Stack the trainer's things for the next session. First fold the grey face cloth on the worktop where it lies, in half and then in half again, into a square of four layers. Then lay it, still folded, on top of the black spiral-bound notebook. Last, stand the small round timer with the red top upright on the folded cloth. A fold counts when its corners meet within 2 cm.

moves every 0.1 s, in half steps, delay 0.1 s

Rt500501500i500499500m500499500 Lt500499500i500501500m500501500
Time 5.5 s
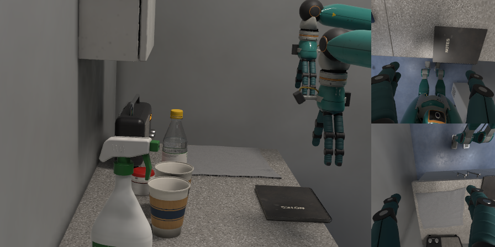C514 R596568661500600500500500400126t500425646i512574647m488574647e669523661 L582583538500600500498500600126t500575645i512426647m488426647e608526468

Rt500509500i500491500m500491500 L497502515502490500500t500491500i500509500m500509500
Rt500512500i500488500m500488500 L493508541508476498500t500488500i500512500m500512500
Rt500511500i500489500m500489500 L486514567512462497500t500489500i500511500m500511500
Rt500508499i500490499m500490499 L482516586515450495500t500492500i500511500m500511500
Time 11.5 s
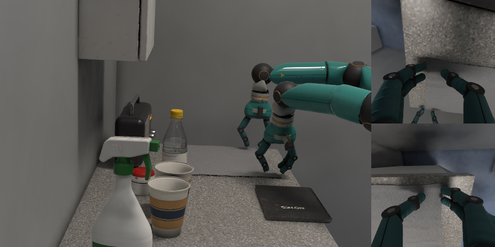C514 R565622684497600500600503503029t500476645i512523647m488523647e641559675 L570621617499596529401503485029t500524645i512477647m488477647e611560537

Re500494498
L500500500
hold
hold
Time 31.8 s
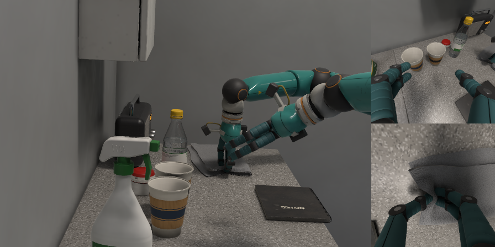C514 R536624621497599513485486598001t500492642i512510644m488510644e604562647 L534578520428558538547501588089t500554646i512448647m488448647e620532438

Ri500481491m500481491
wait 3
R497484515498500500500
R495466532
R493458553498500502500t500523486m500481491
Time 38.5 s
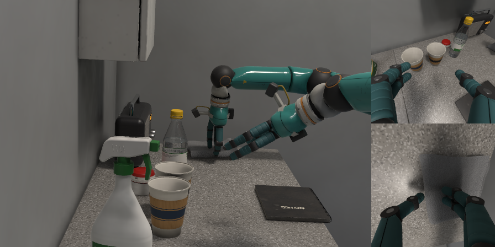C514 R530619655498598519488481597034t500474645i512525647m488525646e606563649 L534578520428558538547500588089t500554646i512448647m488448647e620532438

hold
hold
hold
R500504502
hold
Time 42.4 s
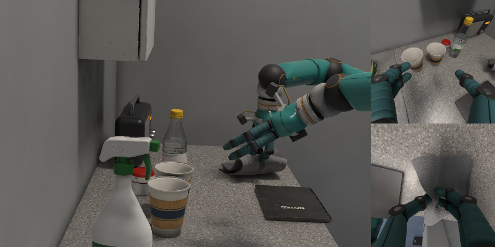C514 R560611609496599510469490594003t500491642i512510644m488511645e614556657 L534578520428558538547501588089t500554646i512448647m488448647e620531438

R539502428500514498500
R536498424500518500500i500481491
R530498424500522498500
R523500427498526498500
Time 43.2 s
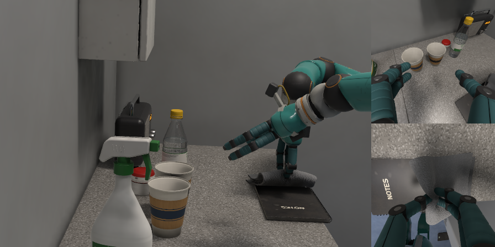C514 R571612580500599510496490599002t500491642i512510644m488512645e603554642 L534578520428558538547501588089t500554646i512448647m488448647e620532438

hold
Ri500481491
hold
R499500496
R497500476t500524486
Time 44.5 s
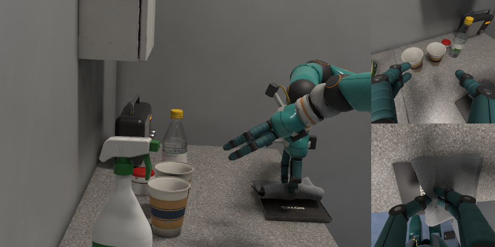C514 R570614558500599510499490599002t500491642i512510644m488511645e594554622 L534578520428558538547501588089t500554646i512448647m488448647e620532438

R499520461
R501512477t500516491i500488494m500485493
R501504494500500500500t500500499i500501500m500499499
Rt500489503i500510502m500508501
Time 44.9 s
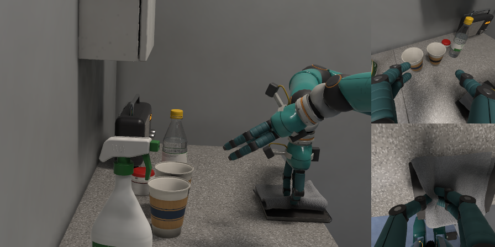C514 R570618549500600510499490600002t500491642i512510644m488512645e592557615 L534578520428558538547501588089t500554646i512448647m488448647e620532438

Rt500487503i500512502m500510501
R500500500t500487503i500512502m500510501
Rt500494501i500509502m500508501
Rt500499500i500507501m500506501
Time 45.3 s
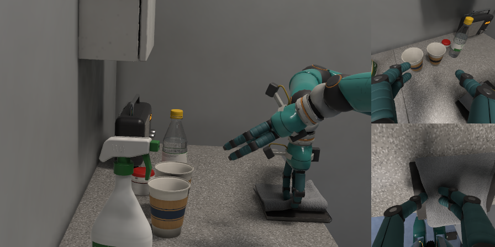C514 R570618549500600510499490600024t500478645i512519646m488519646e592557615 L534578520428558538547500588089t500554646i512448647m488448647e620532438

Rt500497500i500509501m500508501
R500498500m500507501
R500490500m500506501
R500474500t500499500
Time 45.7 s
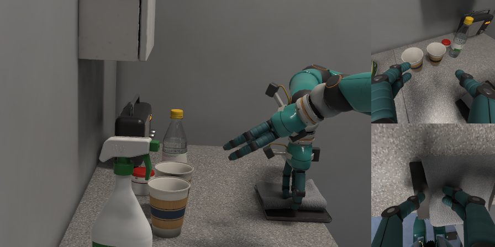C514 R570617549500600510499490600035t500475646i512527647m488527647e592557615 L534578520428558538547500588089t500554646i512448647m488448647e620532438

R500456502i500499500m500499500
R501438512i500496500m500496500
R499426523m500496499
R499428533
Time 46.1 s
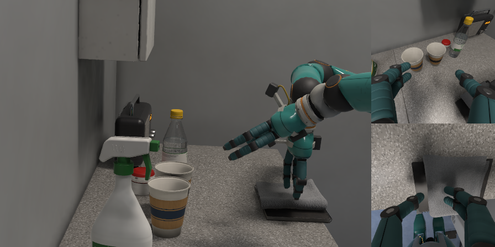C514 R570609550500600510499490600038t500474646i512529647m488528647e593552615 L534578520428558538547500588089t500554646i512448647m488448647e620532438

R498436537i500498500e518464525
R498448535m500499500
R500460527
R501478514
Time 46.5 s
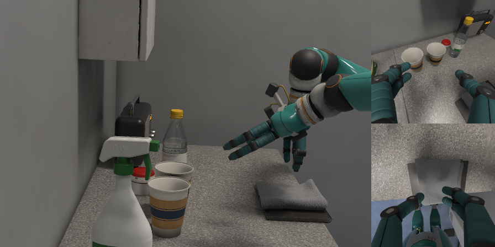C514 R570595558500600509499491600035t500474646i512525647m488526646e597545621 L534578520428558538547500588089t500554646i512448647m488448647e620531438

hold
hold
hold
hold
R492520512494500499500
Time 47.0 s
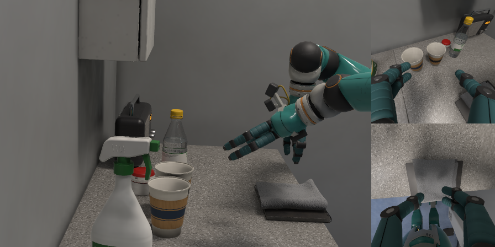C514 R570592559500600510499490600034t500474646i512525647m488525647e598544622 L534578520428558538547500588089t500554646i512448647m488448647e620532438

R487542525485500499500
R484556536480500500500
R482560539480500500500
R485564532482500500500
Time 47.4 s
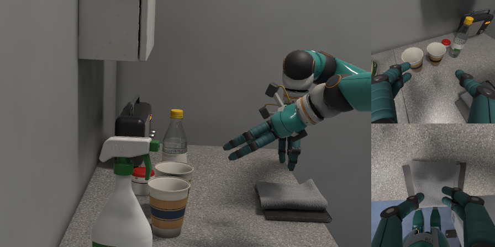C514 R568599564500600501499499600034t500474646i512525647m488525647e599550630 L534578520428558538547500588089t500554646i512448647m488448647e620532438

R489564523485500499500
R493556514492500500500
R497542505
R500522500
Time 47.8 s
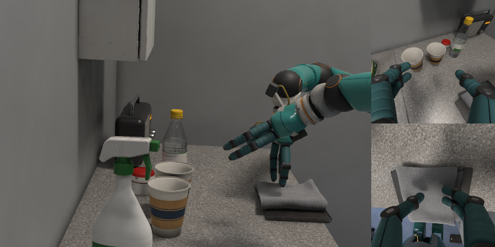C514 R565612569501600490499510600034t500474646i512525647m488525647e601558640 L534578520428558538547500588089t500554646i512448647m488448647e620532438

hold
hold
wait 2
R500502500
hold
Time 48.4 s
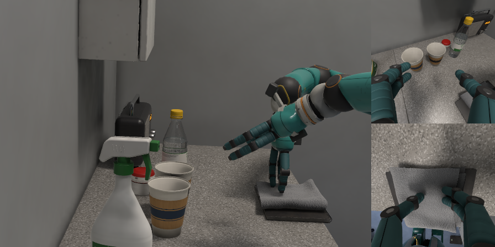C514 R565615569500600490499510600034t500474646i512525647m488525647e601560640 L534578520428558538547500588089t500554646i512448647m488448647e620532438

R500504500
R500502502
R501502504
R501502506
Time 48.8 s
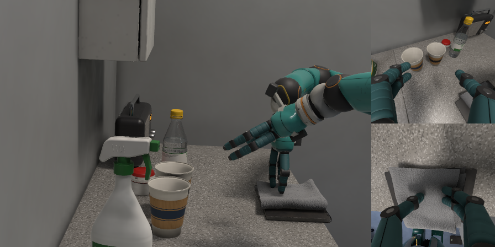C514 R565616569500600490499510600034t500474646i512525647m488525647e601560640 L534578520428558538547501588089t500554646i512448647m488448647e620532438

R502502508i500500499
R500502508
R499502506
R501502504i500501500
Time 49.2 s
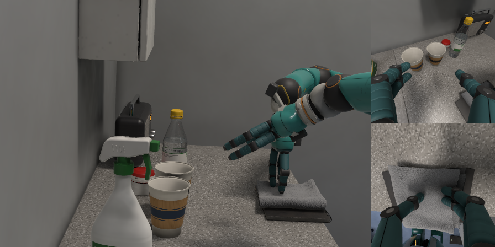C514 R565616571500600490499510600033t500474646i512524646m488524647e601560641 L534578520428558538547500588089t500554646i512448647m488448647e620532438

Rm500501500
hold
Ri500502501
R500496500
R500474500
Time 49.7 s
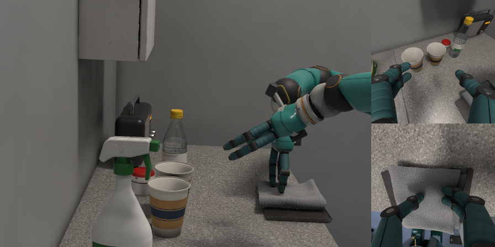C514 R566616571500600490499510600034t500474646i512525646m488524646e601560642 L534578520428558538547500588089t500554646i512448647m488448647e620532438

R495450505500500502500 L499500504t500501500i500498500m500498500
R476438530501500512500 L498504527501496504500
R453444556499498525500t500496500i500504500m500504500 L495510552502492508500
R436464580500496535500t500488500i500512500m500513500 L491516580502488510500t500501500
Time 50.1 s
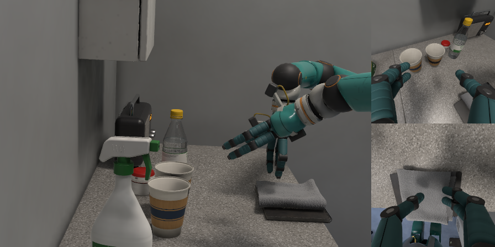C514 R562606575494599490498509600035t500474646i512526647m488525646e603557643 L534578524426557537546501589091t500554646i512446647m488446647e618531440

R425484593501496539500t500480500i500520500m500520500 L487518599505484513500e442504589
R420492598499496541500t500479500i500520500m500521500 L486518610506482517500e439510604
R420492598499496543500 L486520612508482517500e442520616
R422494598501496543500 L481528609508484517500e447534619
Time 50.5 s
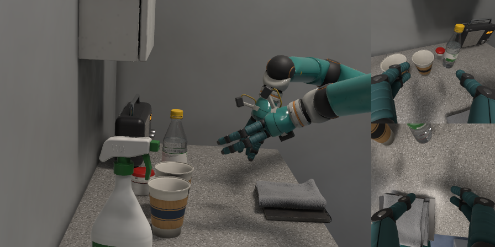C514 R545602595466594489492508599075t500453646i512545647m488545647e612556655 L531582545417547530535502594092t500555646i512446647m488446647e607533458

R422494598503496542500 L476536604506484517500e455542621
R423494593503498542500 L470544593505486515500e465550617
R428494588502498538500 L467548581505488513500
R441496573501498533500 L471544562505490511500
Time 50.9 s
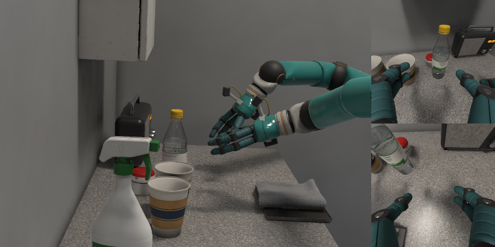C514 R528600616440579490488503599083t500449646i512549647m488549647e622559664 L525590567410537522524501597092t500555646i512446647m488446647e597541483

R455496553502498526500 L477534544504492507500
R476498528 L486518522
L495506505500500502500
hold
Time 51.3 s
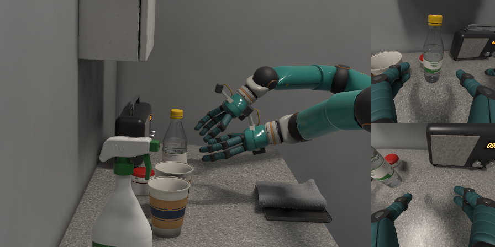C514 R519599626429570490486500599083t500449646i512549647m488550647e626561668 L521596575407532518519500598092t500555646i512446647m488446647e595550497

hold
L500500502
hold
R500500500 L490504502
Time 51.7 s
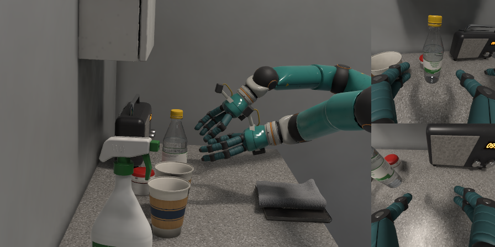C514 R520599625429570490486500599083t500449646i512549647m488550647e626561668 L521596575407532518520500598092t500555646i512446647m488446647e595550497

L470510505
L453516509
L445518510
L445516510
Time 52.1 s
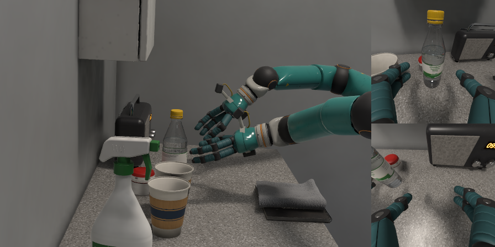C514 R520599625429570490486500599083t500449646i512549647m488550647e626561668 L513598576407532518519500598092t500555646i512446647m488446647e594554499

L445512510
L449508509
L457506510
L471502507
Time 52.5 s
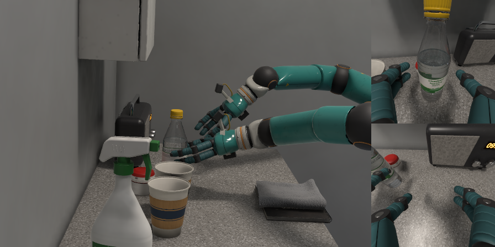C514 R520599625429570490486500599083t500449646i512549647m488550647e626561668 L502601578407532518519500598092t500555646i512446647m488446647e594561505

L486500503
L498500500502498500500
hold
hold
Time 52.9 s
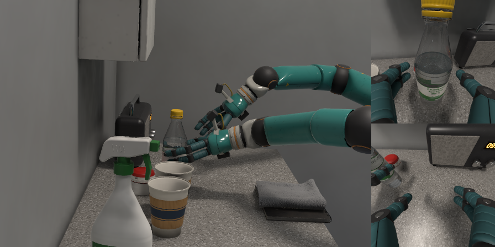C514 R520599625429570490486500599083t500449646i512549647m488550647e626561668 L499601579407532518519500598092t500555646i512446647m488446647e594563508

Lt500495500i500504500m500504500
hold
Li500504500
Li500504500m500504500
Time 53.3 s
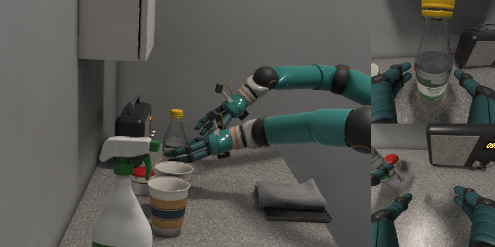C514 R520599625429570490486500599083t500449646i512549647m488550647e626561668 L499601579407532518519500598084t500551646i512449647m488449647e594563508

Lt500499500i500504500m500504500
Lt500498500i500504500
Lt500497500i500504500m500504500
Lt500497500i500505500m500504500
Lt500497500m500504500
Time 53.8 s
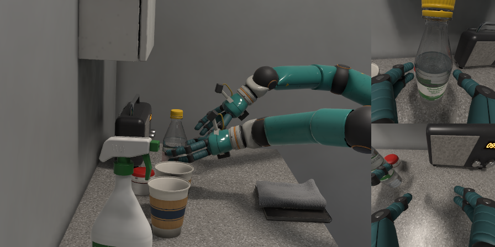C514 R520599625429570490486500599083t500449646i512549647m488550647e626561668 L499601579407532518519500598077t500548646i512454647m488454647e594563508

Lt500497500i500505500m500504500
Lt500497500i500505500m500504500
Lt500497500i500505500m500505500
Lt500496500i500505500m500505500
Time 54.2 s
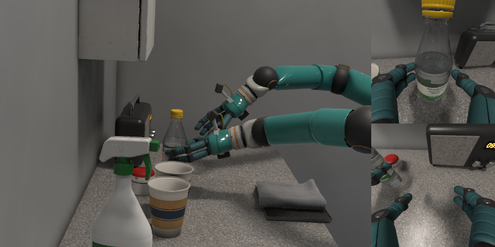C514 R520599625429570490486500599083t500449646i512549647m488550647e626561668 L499601579407532518519500598069t500545646i512460647m488458647e594563508

Lt500496500i500505500m500505500
Lt500495500i500505500m500505500
Lt500495500i500500499m500505500
Lt500495500i500499500m500500499
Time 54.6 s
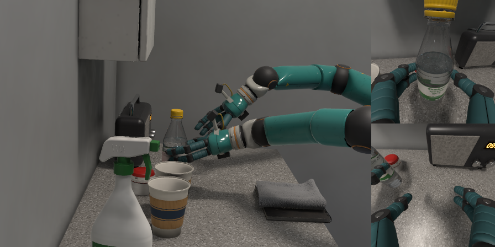C514 R520599625429570490486500599083t500449646i512549647m488550647e626561668 L499601578407532518519500598060t500540646i512464647m488463647e594563508

Lt500498499i500503499m500502499
Lt500494499i500508499m500506499
L500500500t500491498i500512498m500511498
Lt500490499m500510499
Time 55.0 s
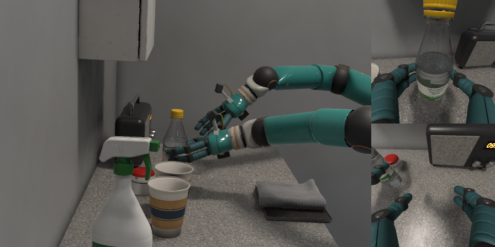C514 R520599625429570490486500599083t500449646i512549647m488550647e626561668 L499601579407532518519500598057t500539645i512464646m488463646e594563508

Lt500489498i500510499m500510499
hold
Lt500489498
hold
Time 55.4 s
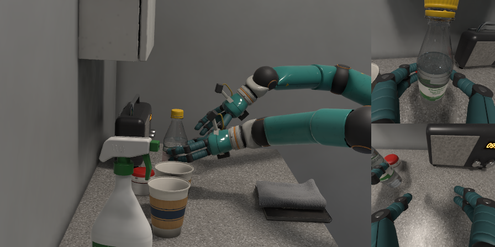C514 R520599625429570490486500599083t500449646i512549647m488550647e626561668 L499601579407532518519500598054t500538645i512466646m488466646e594563508

L504492499
L510478500
L528470496e502462481
R502498500500500502500e502494500 L557472487e502450465
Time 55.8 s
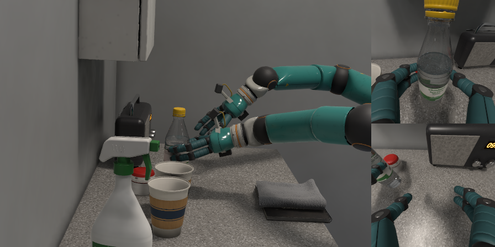C514 R519599625429570490486500599083t500449646i512549647m488550647e626561668 L501598579407532518519499598054t500537645i512467646m488466647e594562507

L582482482e502446456
L594482481e504450454
R493506487 L594494471e502464454
R478506468 L584492456e504464446
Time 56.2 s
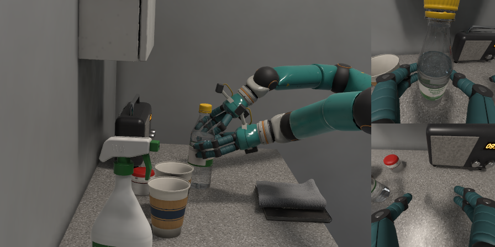C514 R519599625429569490486500599083t500449646i512549647m488550647e626561668 L519595575407532518519499598054t500537645i512467646m488466647e595551499

R465508444 L563494435500498500500e505468439
R454508424 L534494414500494500500e507472429
R448512413 L513496401500494500500e507482423
R444514408 L501498397498494500500e510488416
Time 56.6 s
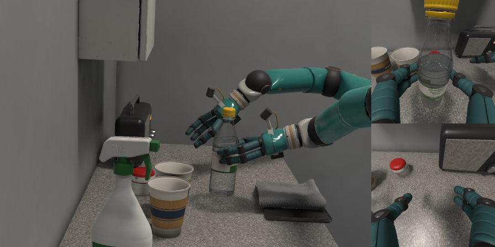C514 R511601612429570490486500599083t500449646i512549647m488550647e617563661 L530595560407532516517499599054t500537645i512467646m488466647e596545486

R444514406 L500498398500494500500e514490417
R444512404 L500498400500494500500e518492418
R444512408 L500498402500494500500e521496421
R448512415 L501500403500494500500e526498422
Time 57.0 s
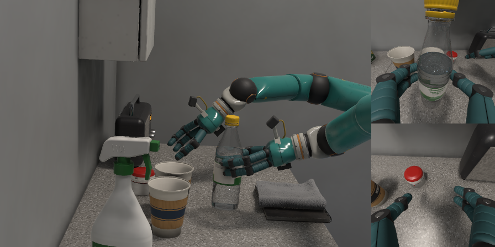C514 R499604592429570490486500599083t500449646i512549647m488550647e602566644 L530594538406532512513500599054t500537645i512467646m488466647e599542467

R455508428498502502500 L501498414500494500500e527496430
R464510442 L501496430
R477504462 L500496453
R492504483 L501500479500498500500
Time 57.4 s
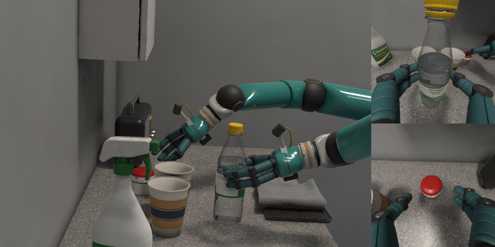C514 R490606578428569490487500599083t500449646i512549647m488550647e593568627 L530594520406532509510500600054t500537645i512467646m488466647e604542452

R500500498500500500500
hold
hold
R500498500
